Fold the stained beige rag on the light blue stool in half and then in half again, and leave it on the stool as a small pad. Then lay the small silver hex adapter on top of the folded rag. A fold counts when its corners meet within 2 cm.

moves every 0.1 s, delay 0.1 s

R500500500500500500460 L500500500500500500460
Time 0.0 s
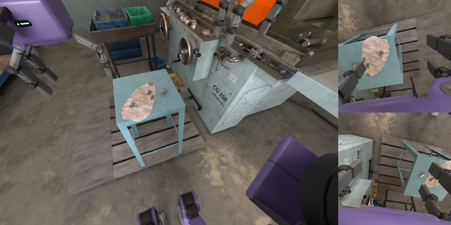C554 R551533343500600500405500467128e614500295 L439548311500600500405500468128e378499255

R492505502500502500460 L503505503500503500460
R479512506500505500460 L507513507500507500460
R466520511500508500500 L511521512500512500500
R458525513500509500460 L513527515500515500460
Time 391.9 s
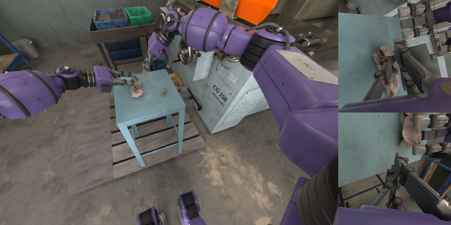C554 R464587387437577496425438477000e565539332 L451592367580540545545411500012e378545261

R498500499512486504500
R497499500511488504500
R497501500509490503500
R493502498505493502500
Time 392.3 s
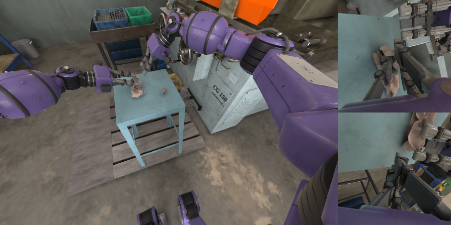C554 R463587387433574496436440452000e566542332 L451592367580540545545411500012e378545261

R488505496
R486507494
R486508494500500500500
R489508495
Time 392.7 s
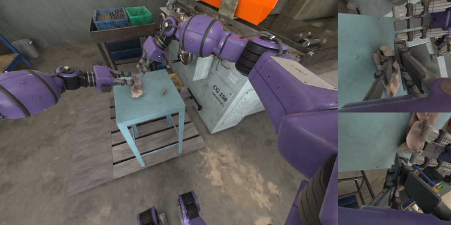C554 R458589385433574496437440451000e563544332 L452592367580540545545411500012e378545261

R492508496
R495507497
R497507499
R498507499
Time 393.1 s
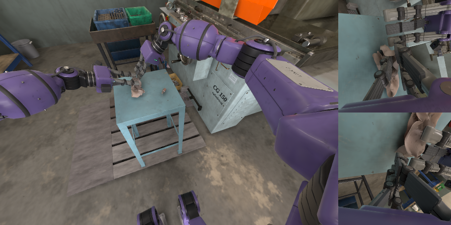C554 R455593384433574496437440451000e561546332 L451592367580540545545411500012e378545261

R498507499
R498506499
R499506500
hold
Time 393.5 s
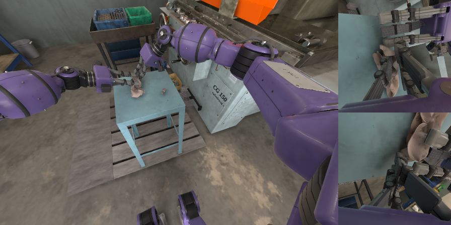C554 R454595383433574496437440451000e560547332 L451592367580540545545411500012e378545261

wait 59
L500499500500500500520
L500498500
L500498500
L500498500
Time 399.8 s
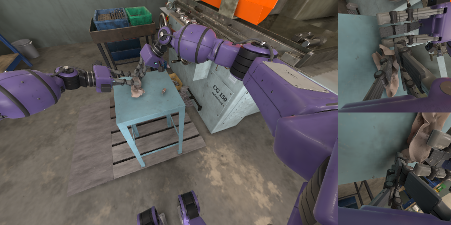C554 R454596383433574496437440451000e560547332 L451591367580540545545411500021e378545261

hold
hold
hold
L500500500
L495500497
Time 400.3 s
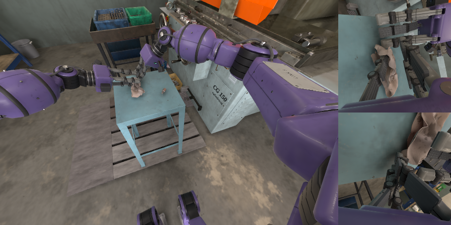C554 R454596383433574496437440451000e560547332 L451591367580540545545411500032e378544261

L491500495
L493500496
hold
hold
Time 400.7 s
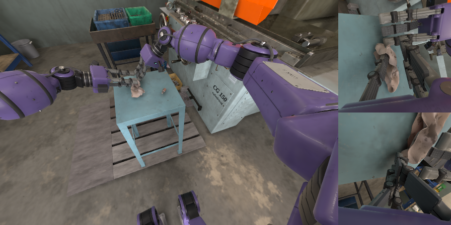C554 R454596383433574496437440451000e560547332 L449591365580540545545411500032e377544260

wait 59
R499502500
R499503500 L499500500
L494500497
L488500494
L485499492
L486499492
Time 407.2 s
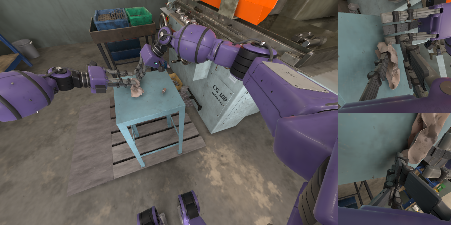C554 R454596384433574495437440451000e560547332 L446591363580540545545411500032e375544257

L486499493
L487500494
L492500497
hold
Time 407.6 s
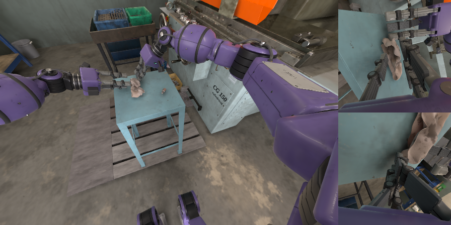C554 R454596384433574495437440451000e560547332 L440590360580540545545411500032e373543253

R500503500
L500501500
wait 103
L500499501500500501468
L501496502497501505500
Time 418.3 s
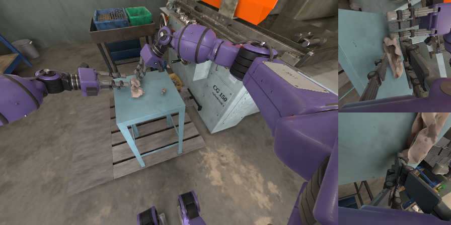C554 R454596384433574495437440451000e560547332 L440590360580540545545411500032e373543253

L501493504494502509500
L501490506492502512500
L502489507491503515500
L504489507490503516500
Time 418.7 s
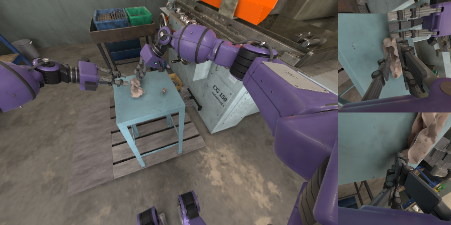C554 R454596384433574495437440451000e560547332 L440587362574555538557418506002e376531260

L507492506489503516500
L510496505490503516500
L512498504490503517500
L514500503490503517500e527473527
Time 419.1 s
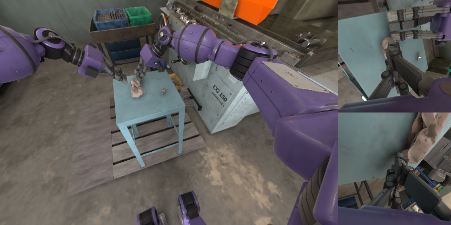C554 R454596384433574495437440451000e560547332 L444584364558578523578439515000e384519271

L515500503490503516500
L514501502491503515500
L512502502492503514500
R499503499 L508505502494502510500
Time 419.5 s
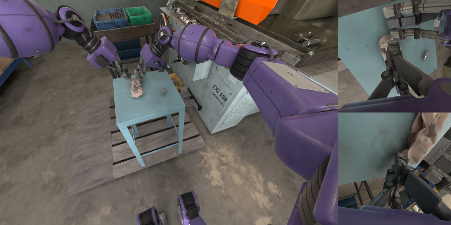C554 R454595383433574495437440451000e560547332 L450584365542590511589457518000e397511282

L505507501497501505500
L502510500499500502500
L501512500
L498511499
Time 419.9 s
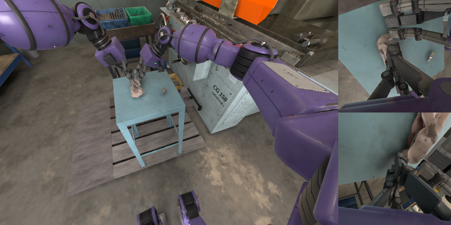C554 R454595383433574496437440451000e560547332 L452587365535594506592465518000e400512285

L496509498
L495507498
L495507498
L495507498
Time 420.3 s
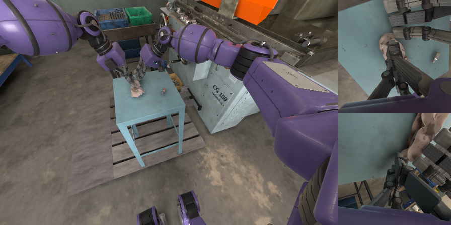C554 R454595383433574496437440451000e560547332 L450591365535594506592465518000e399514284

L496507498
L497505499
L499502500
hold
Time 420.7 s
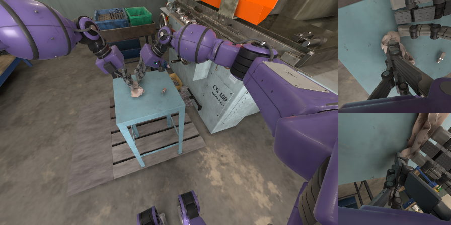C554 R454595383433574496437440451000e560547332 L449593364535594506592465518000e398515284

hold
hold
hold
L500500500
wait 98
R498498500
R496493501501500500500
R492492503e494492502
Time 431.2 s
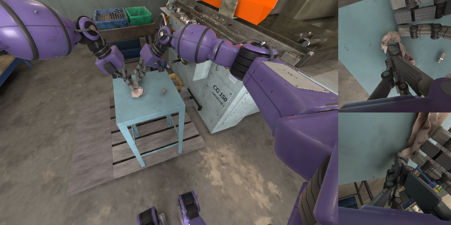C554 R454594383433574496437440451000e560546332 L449593364535594506592465518000e398514284

R490496502e492494502
R493501501e493500501
R498504501
R501504501
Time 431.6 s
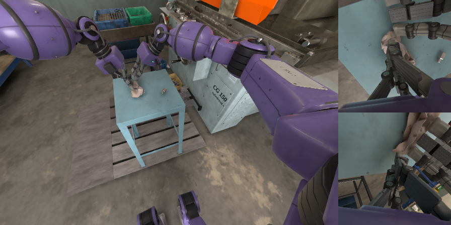C554 R451594384433574496437440451000e557546333 L449594364535593506592465518000e398514284

R501505499
R501504499
R501504500
R501505500
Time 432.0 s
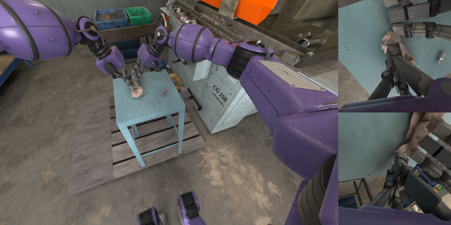C554 R451595384433574496437440450000e558547333 L449594364535593506592465518000e398515284

hold
hold
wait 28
R502505498
R504505496
